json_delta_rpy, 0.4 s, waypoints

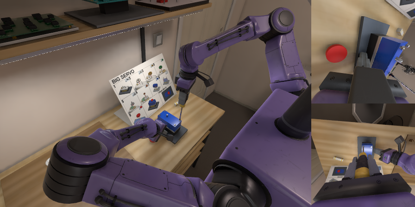R 386 -32 1097, 1 -1 -100, -31 95 -1, 30. L 418 46 889, 7 -63 -77, 8 -77 64, 0. Base. Camera 108 388 1523, 54 -49 -68, -67 -75 1

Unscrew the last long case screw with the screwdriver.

{"right": {"position": {"x": 1.3, "y": 1.5, "z": -4.0}, "rotation": {"roll": 0.5, "pitch": 0.8, "yaw": 65.1}, "grip": 0.22}, "left": {"position": {"x": 0.3, "y": 0.5, "z": -4.5}, "rotation": {"roll": 0.3, "pitch": 0.2, "yaw": -0.1}}}
